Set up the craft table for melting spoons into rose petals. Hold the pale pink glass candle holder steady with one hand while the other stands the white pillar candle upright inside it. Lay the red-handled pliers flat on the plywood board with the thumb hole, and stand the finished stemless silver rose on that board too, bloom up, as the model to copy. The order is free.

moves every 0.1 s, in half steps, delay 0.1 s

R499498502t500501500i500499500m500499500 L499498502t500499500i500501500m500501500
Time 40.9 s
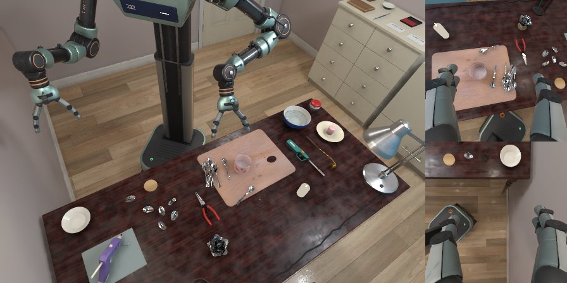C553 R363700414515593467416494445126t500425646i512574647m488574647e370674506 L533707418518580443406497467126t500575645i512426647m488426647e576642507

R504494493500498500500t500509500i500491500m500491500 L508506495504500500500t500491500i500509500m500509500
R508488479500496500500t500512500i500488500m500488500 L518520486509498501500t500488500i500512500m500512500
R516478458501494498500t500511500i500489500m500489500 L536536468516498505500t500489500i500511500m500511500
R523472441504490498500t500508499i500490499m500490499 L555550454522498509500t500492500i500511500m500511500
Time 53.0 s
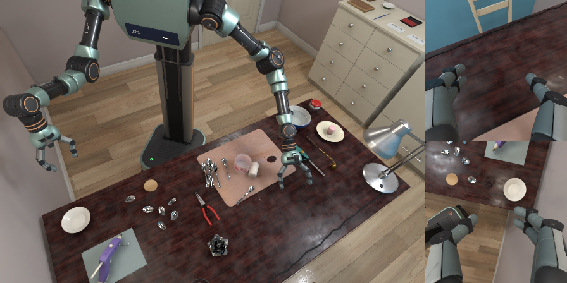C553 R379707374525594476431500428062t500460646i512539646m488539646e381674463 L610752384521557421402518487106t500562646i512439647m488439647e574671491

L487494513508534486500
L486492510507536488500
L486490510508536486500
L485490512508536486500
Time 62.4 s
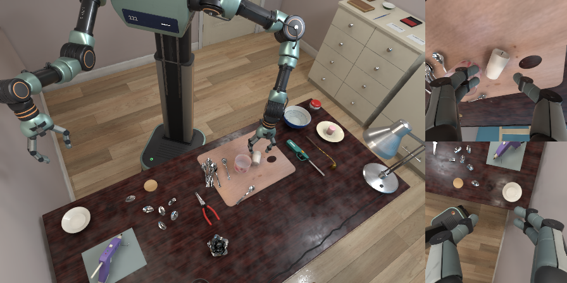C553 R379693374525594476431500428062t500460646i512539646m488539646e381660463 L573751427492597477600509504059t500539646i512462647m488463646e585635493

L496502502484532492500
L496502502484530492500
L496502502488524493500
L496500502492518495500
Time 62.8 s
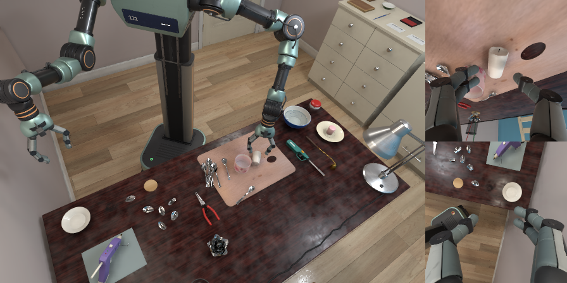C553 R379693374525594476431500428062t500460646i512539646m488539646e381660463 L573752426492595468598502481059t500539646i512462647m488463646e585635495

hold
hold
L499500502t500499500i500501500m500501500
L501514503t500497500i500502500m500502500
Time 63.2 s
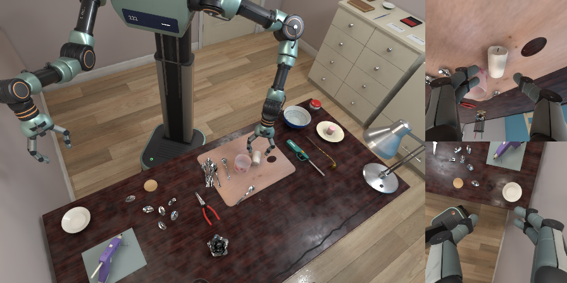C553 R379693374525594476431500428062t500460646i512539646m488539646e381660463 L572752426492594467597500475059t500539646i512462647m488463646e585635496

L502528504t500493499i500505499m500505500
L501538506t500498500i500502500m500502500
L500540504t500501500i500499500m500499500
L498534503i500498500m500498500
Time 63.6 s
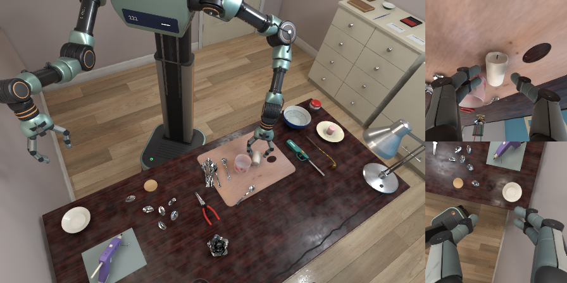C553 R379693374525594476431500428062t500460646i512539646m488539646e381660463 L573759427491594467597500475052t500535645i512465646m488466646e581645501

L499526502i500499500
L499514502
hold
L501498503500502500500
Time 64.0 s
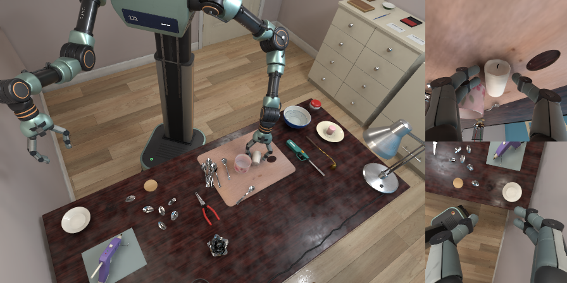C553 R379693374525594476431500428062t500460646i512539646m488539646e381660463 L573764427491594467597500475056t500537645i512464646m488464646e576653504

hold
L499496502
hold
Lt500496500i500504500m500504500
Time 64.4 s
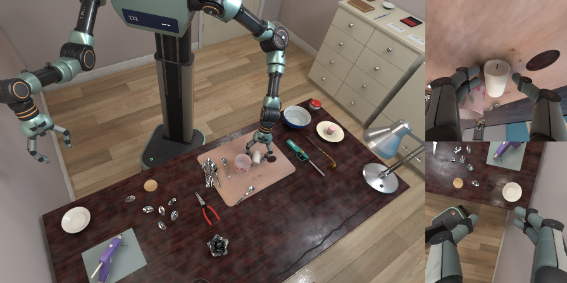C553 R379693374525594476431500428062t500460646i512539646m488539646e381660463 L573764427491594467597500475056t500537645i512464646m488464646e576653503

Lt500488500i500512500m500512500
Lt500488500i500512500
L499496502t500489500i500511500m500511500
Lt500497499i500502499m500502499
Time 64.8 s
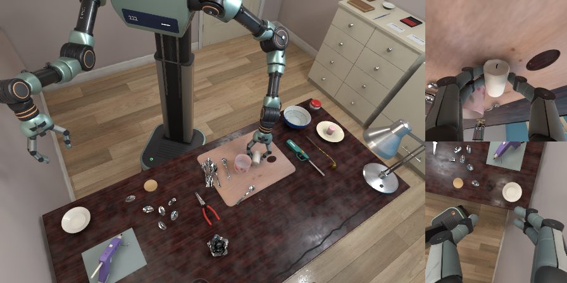C553 R379693374525594476431500428062t500460646i512539646m488539646e381660463 L573764427491594467597500475036t500527646i512474647m488473647e576653503

Lt500493497i500504498m500504498
Lt500488495i500508497m500508497
hold
Lt500488497i500510498m500510498
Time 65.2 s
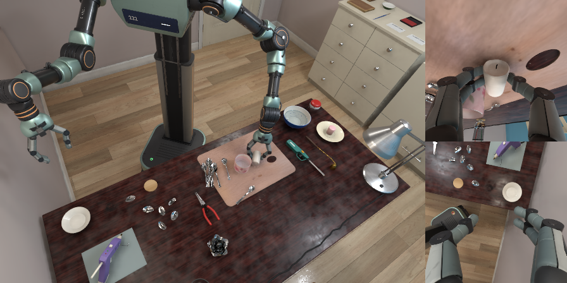C553 R379693374525594476431500428062t500460646i512539646m488539646e381660463 L573764427491594467597500475034t500525645i512474646m488474646e577653503

hold
L498494503
L501486503
L501476503
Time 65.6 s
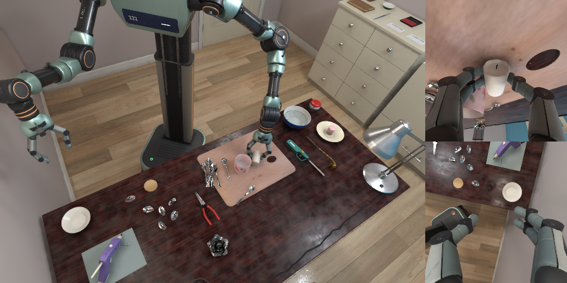C553 R379693374525594476431500428062t500460646i512539646m488539646e381660463 L573763427491594467597500475034t500526645i512475646m488474646e577653503

L499468502
L496464502
L499466502
L499472502
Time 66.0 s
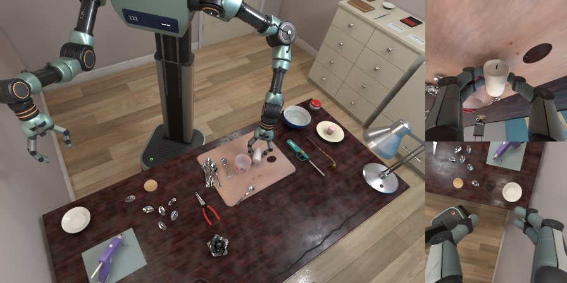C553 R379693374525594476431500428062t500460646i512539646m488539646e381660463 L573757427491594467597500475034t500526645i512475646m488474646e581645501

L499482502
hold
L498496503
hold
hold
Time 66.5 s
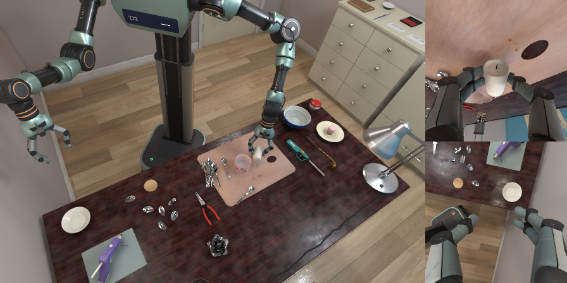C553 R379693374525594476431500428062t500460646i512539646m488539646e381660463 L573754427491594467597500475034t500526645i512475646m488474646e583640499

L501488491503494502500
L504478479507490507500
L504466467511486512500
L500460458515482514500
L489454453517480515500
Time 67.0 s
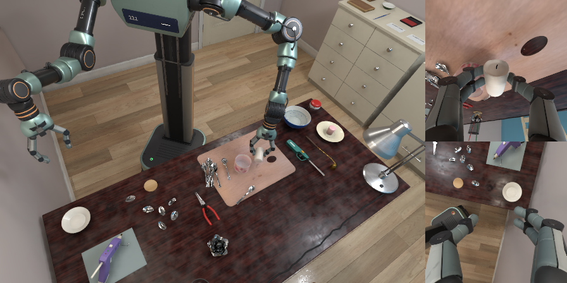C553 R379693374525594476431500428062t500460646i512539646m488539646e381660463 L574751423489595471598506481034t500526645i512475646m488474646e584637494

L477450450518478516500
L460446447518478516500
L442442445517478518500
L431442445517478518500
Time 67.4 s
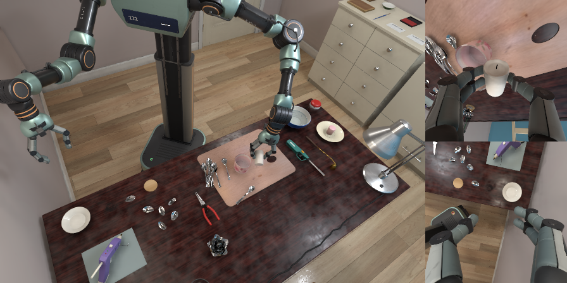C553 R379693374525594476431500428062t500460646i512539646m488539646e381660463 L569741412481596481598519498034t500526645i512475646m488475646e583638488

L424442444517478518500
L423444442518478516500
L423444445518478516500
L425446446517478518500
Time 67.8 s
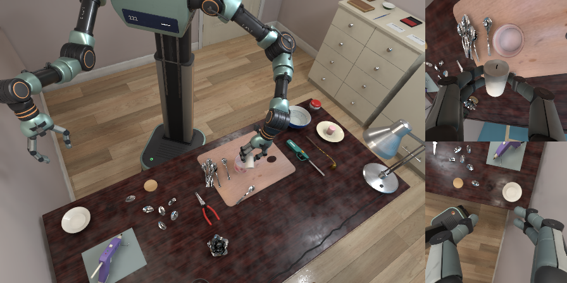C553 R379693374525594476431500428062t500460646i512539646m488539646e381660463 L554730399471595490594530517034t500526645i512475646m488475646e577650481

L425444446517480518500
L423444445518480516500
L423444445517478515500
L424446448517478515500
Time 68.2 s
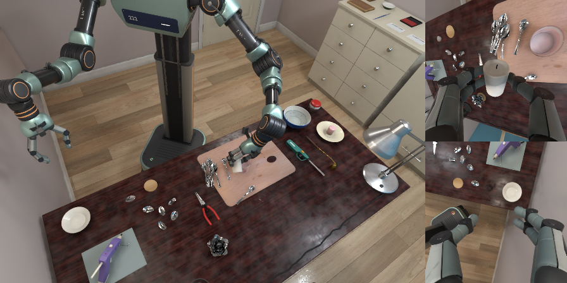C553 R379693374524594476431500428062t500460646i512539646m488539646e381660463 L538719388460592498585538536034t500526645i512475646m488475646e565661469

L424446448515478517500
L427448450515480517500
L433450453515482514500
L448460463511486512500
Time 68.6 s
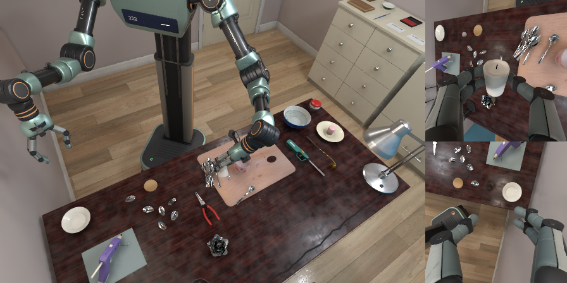C553 R379693374525594476431500428062t500460646i512539646m488539646e381660463 L522708376450586501573542553034t500526645i512475646m488475646e551664455

L463470477507490507500
L482484491502494504500
hold
hold
